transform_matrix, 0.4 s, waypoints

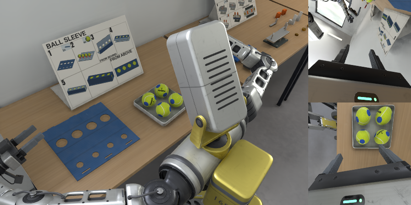R 330 -349 149, -3 35 -94, 99 17 3, 110. L 520 275 171, -5 -97 23, 93 -12 -34, 60. Base. Camera -110 495 899, 42 -57 -70, -77 -64 6
right matrix: -0.169 0.985 -0.027 0.330 0.921 0.167 0.352 -0.349 0.351 0.034 -0.936 0.149; gripper: 0.110
left matrix: -0.359 0.932 -0.046 0.520 -0.196 -0.123 -0.973 0.275 -0.913 -0.340 0.227 0.171; gripper: 0.060
base: 0.000 0.000 0.000

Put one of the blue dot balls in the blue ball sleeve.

right matrix: 0.064 0.998 -0.003 0.350 0.998 -0.064 -0.002 -0.203 -0.002 -0.003 -1.000 0.125
left matrix: -0.359 0.932 -0.047 0.520 -0.195 -0.124 -0.973 0.275 -0.912 -0.341 0.227 0.170
